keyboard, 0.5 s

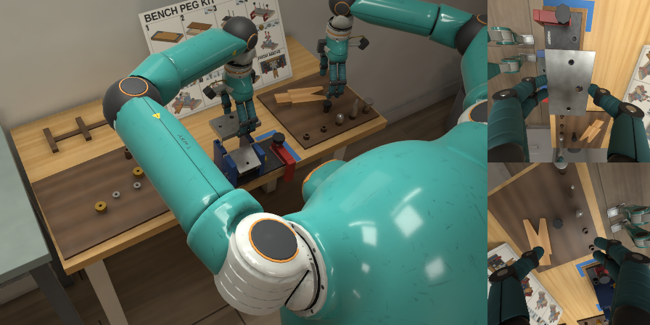R 250 792 980, 1 100 0, 17 0 -98, 76, tips 0 -47 146, 12 46 147, -12 46 147. L 3 766 798, -2 100 1, -51 -2 86, 57, tips 0 37 145, 12 -38 146, -12 -37 146. Base. Camera 934, 2 75 66, 100 -3 0

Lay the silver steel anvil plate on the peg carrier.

L> d4 f18 w2 x15
